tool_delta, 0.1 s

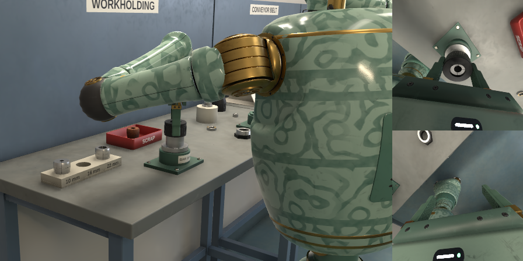R 357 156 1430, 0 100 0, 86 0 51, 110. L -42 319 1220, 1 100 0, -9 0 100, 58. Base. Camera 422, 1 26 97, 100 -4 0

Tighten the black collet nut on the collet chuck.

R500500500 L500500499500500503490 B500500500
